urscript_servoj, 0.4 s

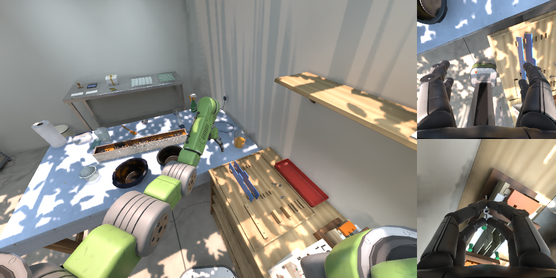R joints 92 44 25 24 143 113 -88, 58 -794 160, -1 0 -100, -75 66 0, 0, tips 19 -7 145, 18 8 145, -18 7 145, -18 -8 145. L joints -23 66 -12 62 112 157 -135, 635 -38 293, 0 0 -100, 0 -100 0, 126, tips 18 74 147, 18 -74 147, -18 -74 147, -18 74 147. Torso joints 847. Base. Camera 116 -9 850, 73 -4 -68, -6 -100 0
servoj([1.6094, 0.7681, 0.4305, 0.4197, 2.4911, 1.9681, -1.5304]) # right
rq_move(255) # right
set_thumb([0.019, -0.007, 0.145]) # right
set_index([0.018, 0.008, 0.145]) # right
set_middle([-0.018, 0.007, 0.145]) # right
set_ring([-0.018, -0.008, 0.145]) # right
servoj([-0.3973, 1.1441, -0.2042, 1.0871, 1.9574, 2.7409, -2.3581]) # left
rq_move(0) # left
set_thumb([0.018, 0.074, 0.147]) # left
set_index([0.018, -0.074, 0.147]) # left
set_middle([-0.018, -0.074, 0.147]) # left
set_ring([-0.018, 0.074, 0.147]) # left
set_torso([0.847])
set_base([0.000, 0.000, 0.0000])

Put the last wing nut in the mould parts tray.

servoj([1.6092, 0.7707, 0.4454, 0.4161, 2.4803, 1.9893, -1.5414]) # right
set_thumb([0.018, -0.002, 0.143]) # right
set_index([0.018, -0.001, 0.141]) # right
set_middle([-0.018, -0.002, 0.141]) # right
set_ring([-0.018, 0.001, 0.141]) # right
set_base([0.000, 0.000, 0.0001])
